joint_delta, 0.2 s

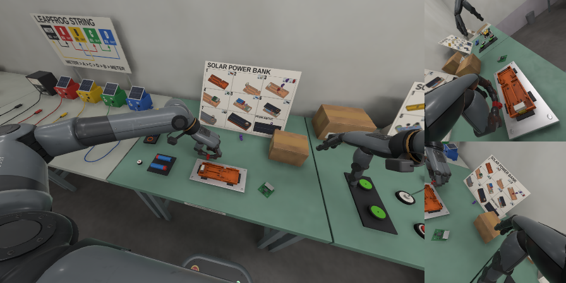R joints 112 122 -113 129 -84 48 -172, 436 -270 182, 0 0 -100, 94 34 0, 96, tips 17 -13 122, 29 106 123, 6 107 125, -18 107 121. L joints 49 71 -55 123 96 -54 -29, 480 106 51, 0 0 -100, -11 99 0, 1, tips 17 -33 107, 25 -57 109, 6 -45 63, -13 -42 57. Torso joints 579. Base. Camera 128 17 533, 66 14 -74, 21 -98 0

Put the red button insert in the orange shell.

Rt500500500 L491503484558426532601499t501496499i500505498m500500500r500501500 B500500500
